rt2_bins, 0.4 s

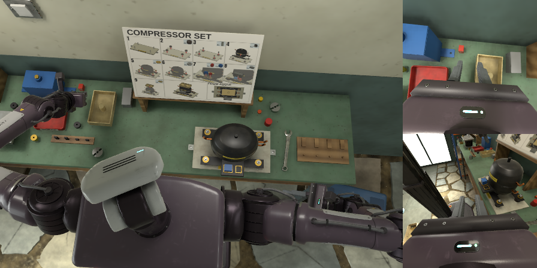R 175 -367 191, 19 90 -40, 98 -21 0, 24. L 544 393 105, 58 0 -82, -1 -100 0, 35. Base. Camera -10 -103 1339, 32 2 -95, 5 -100 0

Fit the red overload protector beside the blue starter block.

0 128 128 128 128 128 128 199 178 148 103 128 129 128 175 128 128 128
